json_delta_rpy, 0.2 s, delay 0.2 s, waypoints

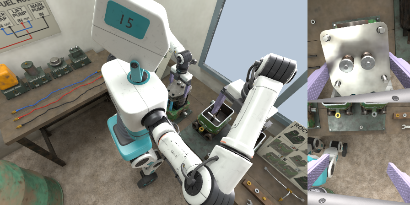R 247 -365 535, 0 0 -100, 0 -100 0, 128. L 352 41 251, 0 0 -100, 18 -98 0, 116. Base. Camera -118 -462 1036, 29 51 -81, 87 -49 1

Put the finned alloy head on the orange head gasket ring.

{"right": {"position": {"x": -1.0, "y": -0.2, "z": 0.6}}, "left": {"position": {"x": -0.9, "y": 0.5, "z": -1.0}, "rotation": {"roll": -0.2, "pitch": 0.0, "yaw": -0.4}, "grip": 1.00}, "base": {"forward": -0.2, "left": 0.0, "turn_left": 0.0}}
